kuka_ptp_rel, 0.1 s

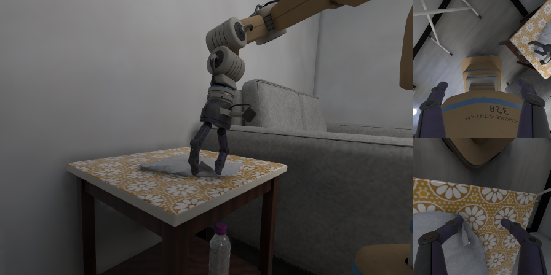R joints 103 75 -119 122 -51 -11 80, 338 -368 530, 16 20 -97, 62 74 26, 70, tips 0 -44 146, 0 43 147. L joints 169 -11 -104 83 -66 70 -79, 284 -10 919, 0 0 -100, 0 -100 0, 126, tips 0 75 146, 0 -74 147. Torso joints 210. Camera 386 98 650, -9 -99 -11, -100 9 3

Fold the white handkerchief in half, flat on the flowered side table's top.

R: PTP_REL {A1 -0.08, A2 0.19, A3 0.01, A4 -0.57, A5 0.12, A6 0.36, A7 -0.65}
R: GRIP(66.0)
R: SET_thumb({thumb_x 0.0, thumb_y 3.7, thumb_z 0.1})
R: SET_index({index_x 0.0, index_y -3.6, index_z 0.2})
